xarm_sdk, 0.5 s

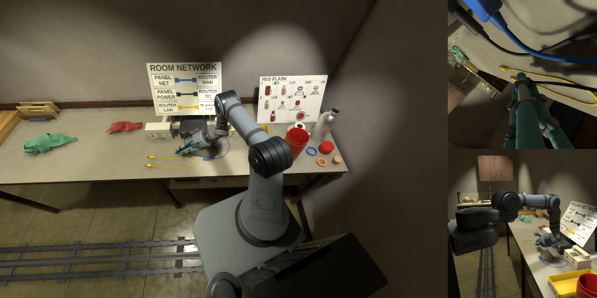R 602 172 46, 22 83 -52, -13 -50 -86, 14. Base. Camera 4 141 896, 50 -21 -84, -39 -92 0
arm.set_servo_cartesian([602.1, 172.4, 45.6, -121.2, -0.3, -14.9])
arm.set_gripper_position(94)
base.move(0.0, 0.0, 0.0)

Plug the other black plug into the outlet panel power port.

arm.set_servo_cartesian([601.8, 172.2, 52.5, -121.0, -0.1, -14.7])
arm.set_gripper_position(0)
base.move(0.1, 0.2, 0.0)
